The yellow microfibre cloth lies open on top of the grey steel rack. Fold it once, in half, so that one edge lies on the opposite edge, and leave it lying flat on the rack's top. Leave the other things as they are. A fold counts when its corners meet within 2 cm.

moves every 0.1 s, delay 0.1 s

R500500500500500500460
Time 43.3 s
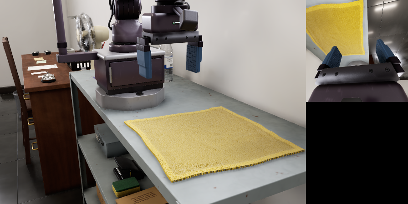C518 R507537390500600500409500459094e490446450

R500505494500500500460
R500513485500501500460
R500523478500502500469
R501531474500502500500
R501536475500502500500
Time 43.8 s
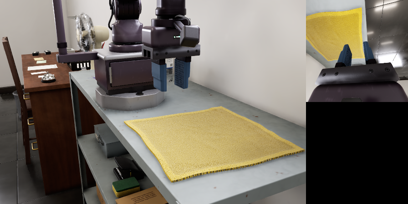C518 R507542384500600500408500460034e491451444

R500540479500503500500
R499542483499503500500
R500543486499502500500
R500538490500502500500
R500531494
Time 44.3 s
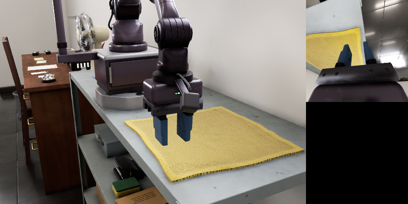C518 R507564373500600500407500464034e494469431

R500519497499501500500
R500507499
R500501500
hold
hold
R500506500
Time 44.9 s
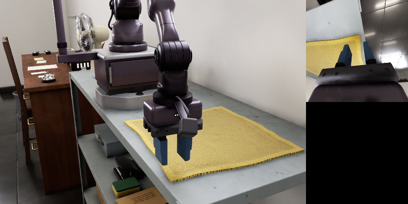C518 R507573372500600500406500466034e494476428

R499517500
R499520499
R500517500
R500513500
R500509500
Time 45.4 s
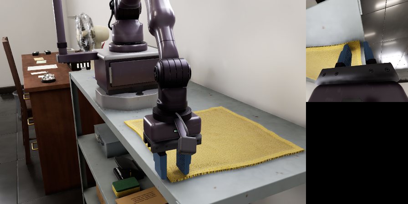C518 R507581372500600500406500466034e494481426

R500505500
R500503500
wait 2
R500503501500500500497
R502503502
R504502502500500501493
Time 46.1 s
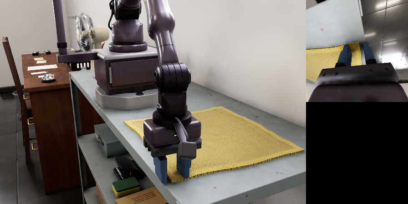C518 R507583371500600500406500466032e494483425

R506502503
R507502504500500500490
R506503504500500500490
R504503503501500500493
R502502502501500500493
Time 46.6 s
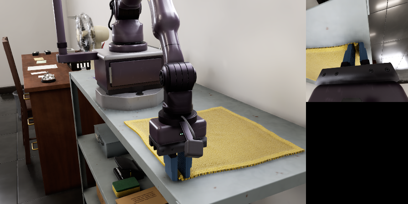C518 R509583372500600499406500466015e496483426

hold
hold
R502490505
R504477509
R506463513
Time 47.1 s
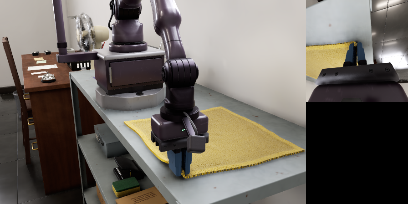C518 R510581374500600500406500466007e496481427

R509455519
R514451526
R519453530
R530460528
R542468524500500501500
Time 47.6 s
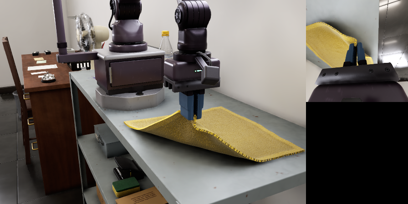C518 R518555386500600500406500466007e498460439

R553482518499500504500
R556494511498500507500
R537500506
R512500502499500502495
R500500499
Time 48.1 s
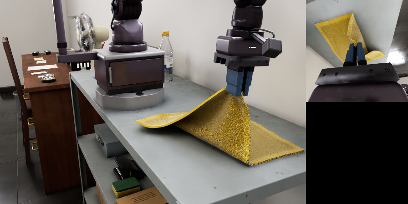C518 R541549393493600498406493466007e512458447

hold
hold
R500500500
hold
hold
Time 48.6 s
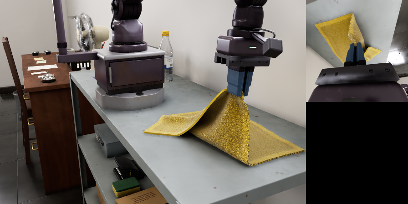C518 R542549393493600497406492466004e512458448

hold
hold
hold
hold
hold
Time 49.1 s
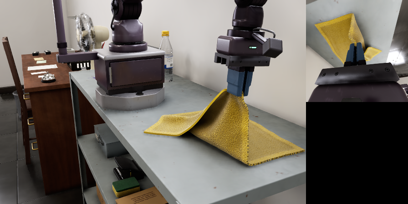C518 R542549393493600497406492466004e512458448

hold
hold
hold
hold
hold
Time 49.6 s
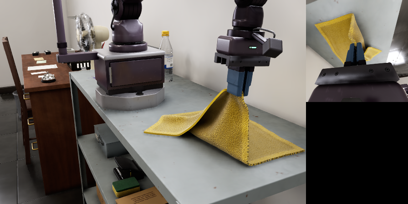C518 R542549393493600497406492466004e512458448

R525507499499500504500
R550514498498499507500
R556522500497499509500
R549529502496500508500
R541535505496500506500
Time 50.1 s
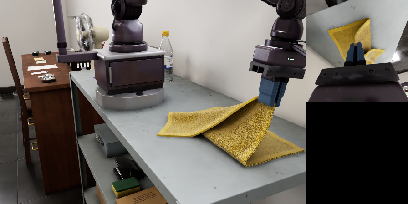C518 R558554393484599495408483465004e524471447

R534537506498500504500
R526537508499500502500
R519536509
R513530507
R508522505
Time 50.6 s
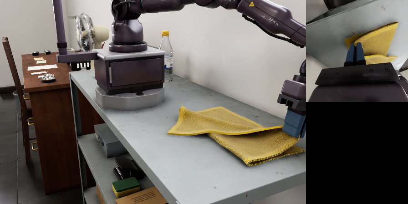C518 R575574396477597492409476466004e535497448

R503512503
hold
R500500500
hold
hold
R500497500500500500524
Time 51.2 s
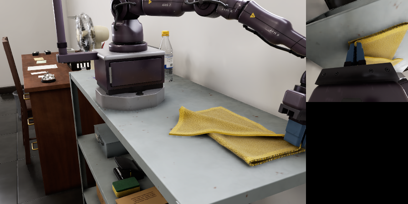C518 R577580398478597492409476466004e536504448

R500492500500500500530
R502483501501499498500
R502475502501498497500
R492474504501498497500
R479477507502498497500
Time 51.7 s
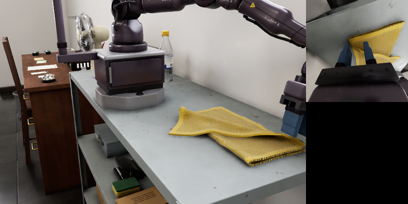C518 R577573398480598492409479465034e536496448

R465481510502499497500
R456485514502498497500
R450490516502498497500
R448494517502498497500
R446498517502498497500
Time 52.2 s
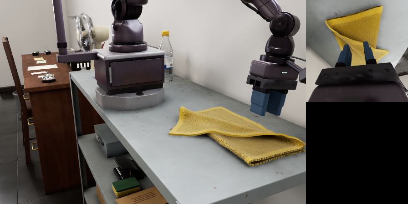C518 R558563404487599494409486461034e525468451

R446501517502498496500
R446505517503498496500
R446508517503498497500
R447511517502498497500
R449515516502498497500
